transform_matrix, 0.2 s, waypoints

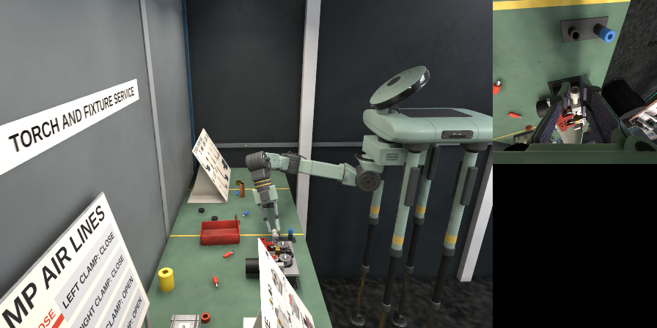R 687 363 96, -23 42 -88, -96 3 27, 17. Base. Camera 784 1392 730, 0 -94 -35, -100 0 -1
matrix: -0.140 -0.963 -0.229 0.687 -0.906 0.031 0.423 0.363 -0.400 0.267 -0.877 0.096; gripper: 0.017
base: 0.000 0.000 0.000

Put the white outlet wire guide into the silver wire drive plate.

matrix: -0.142 -0.963 -0.228 0.688 -0.906 0.033 0.423 0.367 -0.400 0.266 -0.877 0.095; gripper: 0.009
